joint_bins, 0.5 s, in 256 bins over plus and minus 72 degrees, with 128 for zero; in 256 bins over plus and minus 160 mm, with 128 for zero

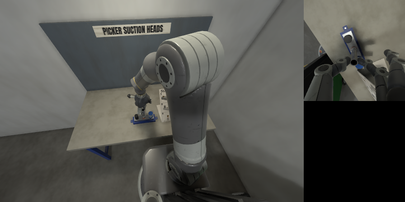R joints -26 15 -4 124 -11 48 33, 456 163 159, 0 0 -100, 91 -42 0, 16, tips 0 -22 175, 30 94 177, 0 17 177, -30 94 176. Torso joints 776. Base. Head -7 52. Camera 15 147 819, 62 -8 -78, -12 -99 0

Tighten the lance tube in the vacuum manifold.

127 128 127 128 130 127 136 3 128 128 128 128 128 128 128 128 128 128 128 128 128 128 128 128 128 128
